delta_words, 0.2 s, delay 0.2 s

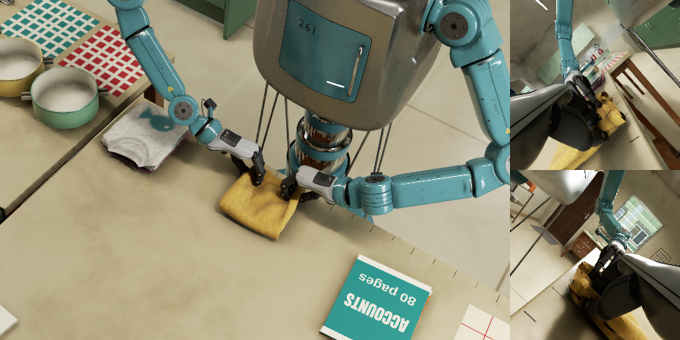R 127 1366 1110, 38 90 -20, 80 -43 -42, 4, tips 15 35 125, 21 54 126, 4 54 127. L 213 1366 1066, -37 91 19, 81 42 -41, 3, tips 15 -34 125, 21 -52 126, 4 -52 127. Base. Camera 2166, 7 77 64, 100 -9 0

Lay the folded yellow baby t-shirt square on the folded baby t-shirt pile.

R left 1 up 1 tipright 1 close 4t503525490i498482493m501489494 L left 1 up 1 away 1 tipaway 1 tipleft 1 close 3t503473490i498518492m501510495
